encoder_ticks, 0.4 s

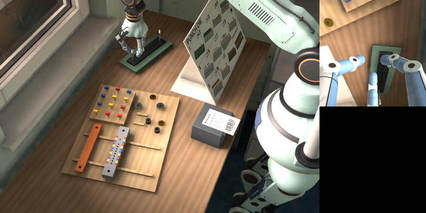R joints 8 53 70 1 53 33, 622 -83 135, 0 0 -100, 75 -66 0, 34, tips 0 -25 147, 22 12 146, -21 12 147. Torso joints 322. Base. Camera 85 963 1149, 25 -61 -75, -92 -40 1
2134,2651,2848,2055,2650,2426,34,0,-25,147,22,12,146,-21,12,147,322,0,0,2048

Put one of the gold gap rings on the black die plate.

2060,2582,3089,2050,2484,2417,34,0,-25,147,22,13,147,-22,13,147,322,0,0,2048
